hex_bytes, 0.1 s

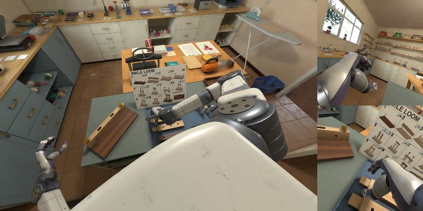R -35 671 351, -22 97 -6, -29 -1 96, 54, tips 15 12 124, 24 81 125, 6 81 125, -10 40 66, -21 40 59. L -553 603 174, 12 31 94, 79 55 -28, 46, tips 15 -16 124, 20 -77 125, 4 -77 125, -13 -78 121, -28 -80 109. Base. Camera 1610, 0 83 56, 100 0 0

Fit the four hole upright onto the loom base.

72681D7E380280D84B706800800800800800800800800800800800800800800800800800800800800800846800800800800800800800800800800800800800800800800800800
